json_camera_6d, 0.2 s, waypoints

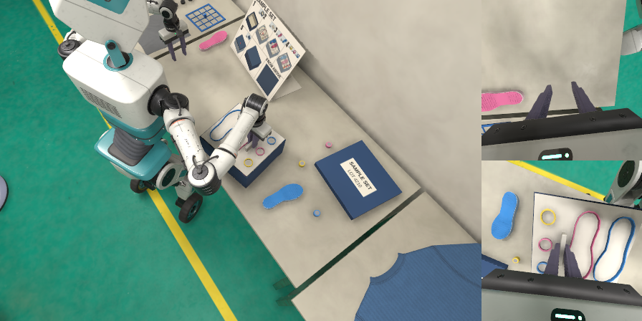R 48 -71 1227, -1 44 90, -72 -63 29, 12. L -307 -526 1507, -1 44 90, -78 56 -28, 51. Base. Camera 1214, 1 -43 -90
{"right": {"position": [0.048, -0.071, 1.227], "rotation": [-0.691, 0.647, -0.323, -0.723, -0.625, 0.294], "gripper": 0.012}, "left": {"position": [-0.307, -0.526, 1.507], "rotation": [0.625, 0.705, -0.336, -0.781, 0.558, -0.281], "gripper": 0.051}, "base": [0.000, 0.000, 0.000]}

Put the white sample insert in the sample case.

{"right": {"position": [0.049, -0.071, 1.228], "rotation": [-0.691, 0.647, -0.323, -0.723, -0.626, 0.292], "gripper": 0.000}, "left": {"position": [-0.307, -0.526, 1.507], "rotation": [0.624, 0.705, -0.337, -0.781, 0.558, -0.281], "gripper": 0.051}, "base": [0.000, 0.000, 0.000]}
